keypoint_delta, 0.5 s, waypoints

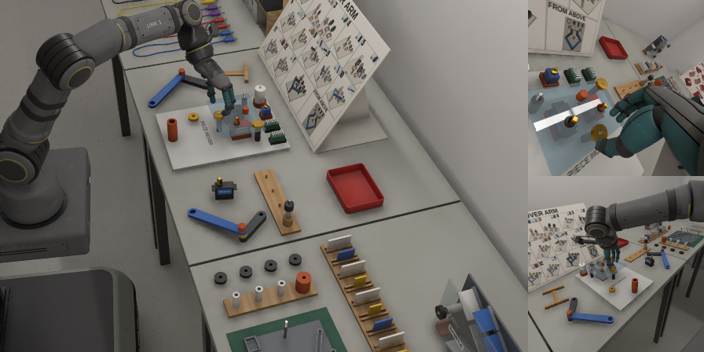R -63 1046 1276, 0 100 0, 67 0 -75, 37, tips 13 15 105, 18 64 106, 3 64 105. Camera 1134, 3 71 71, 100 -4 0

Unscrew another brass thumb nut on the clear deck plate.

R498502501509500501493500499t500500500i500500500m500500500
